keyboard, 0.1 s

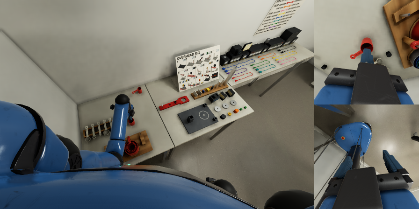R 230 754 -24, 0 100 0, 98 0 -21, 94. L -193 812 394, 0 100 0, -33 0 -94, 0. Base. Head 12 58. Camera 898, 0 85 53, 100 0 0

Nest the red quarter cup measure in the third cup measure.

L> d1 f8
